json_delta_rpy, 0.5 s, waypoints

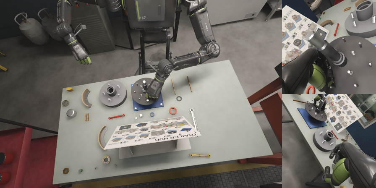R 321 -402 1014, 1 -1 -100, 77 64 0, 15, tips 17 26 106, 17 68 108, 6 44 74, -10 40 66, -21 39 60. L 501 20 921, -1 -2 -100, -83 56 0, 2, tips 20 -35 106, 18 -58 109, 7 -45 63, -10 -41 57, -22 -41 51. Base. Camera 857 76 1761, -39 -14 -91, -9 99 -11

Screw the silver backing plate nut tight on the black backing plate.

{"right": {"position": {"x": 0.6, "y": -0.6, "z": -0.3}, "thumb": {"thumb_x": 0.0, "thumb_y": 0.4, "thumb_z": -0.5}, "index": {"index_x": -0.4, "index_y": -0.1, "index_z": -0.3}, "middle": {"middle_x": 0.0, "middle_y": -0.3, "middle_z": -0.1}, "ring": {"ring_x": 0.0, "ring_y": 0.0, "ring_z": -0.2}, "little": {"little_x": -0.5, "little_y": 0.1, "little_z": -0.6}}, "left": {"position": {"x": 0.4, "y": -2.6, "z": 0.9}, "rotation": {"roll": 0.1, "pitch": 0.1, "yaw": -1.7}, "grip": 0.09, "thumb": {"thumb_x": -0.1, "thumb_y": 5.8, "thumb_z": 0.0}, "index": {"index_x": -0.6, "index_y": -4.8, "index_z": -0.2}, "middle": {"middle_x": 0.0, "middle_y": 0.7, "middle_z": 0.5}, "ring": {"ring_x": -0.4, "ring_y": 0.4, "ring_z": 0.5}, "little": {"little_x": 0.0, "little_y": 0.9, "little_z": 0.9}}, "base": {"forward": 0.1, "left": -0.1, "turn_left": 0.0}}
